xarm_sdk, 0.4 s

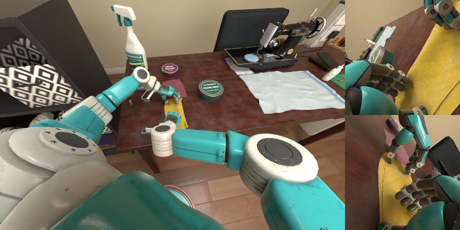R 298 187 765, 24 19 -95, 91 29 29, 28, tips 10 13 82, 14 50 82, 3 51 83, -8 51 80, -18 52 72. L 385 239 765, 15 -25 -96, -51 81 -29, 27, tips 11 -13 82, 14 -50 83, 3 -50 83, -8 -51 80, -19 -52 72. Camera 115 45 1137, 47 34 -81, 58 -81 0
right.set_servo_cartesian([298.3, 187.0, 765.2, 162.9, -5.9, 109.4])
right.set_gripper_position(373)
right.move_thumb(10.3, 12.8, 82.1)
right.move_index(13.9, 50.1, 82.3)
right.move_middle(2.6, 50.8, 82.7)
right.move_ring(-8.2, 50.8, 80.1)
right.move_little(-17.8, 51.9, 72.0)
left.set_servo_cartesian([385.3, 239.5, 765.3, -163.2, -0.3, -147.6])
left.set_gripper_position(361)
left.move_thumb(11.3, -13.5, 82.2)
left.move_index(14.1, -50.5, 83.0)
left.move_middle(2.8, -50.2, 83.0)
left.move_ring(-8.2, -51.0, 80.3)
left.move_little(-18.6, -52.3, 72.1)

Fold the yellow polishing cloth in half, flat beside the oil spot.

right.set_servo_cartesian([298.3, 186.9, 764.9, 162.8, -5.9, 109.4])
right.set_gripper_position(415)
right.move_thumb(9.4, 9.7, 82.0)
right.move_index(13.9, 49.3, 82.3)
right.move_middle(2.6, 50.4, 82.7)
right.move_ring(-8.1, 50.5, 80.1)
right.move_little(-17.8, 51.8, 72.0)
left.set_servo_cartesian([388.4, 241.7, 764.3, -163.1, -0.3, -147.6])
left.set_gripper_position(433)
left.move_thumb(6.8, -8.1, 82.0)
left.move_middle(2.8, -49.8, 82.9)
left.move_ring(-8.2, -50.7, 80.3)
left.move_little(-18.6, -52.5, 72.1)
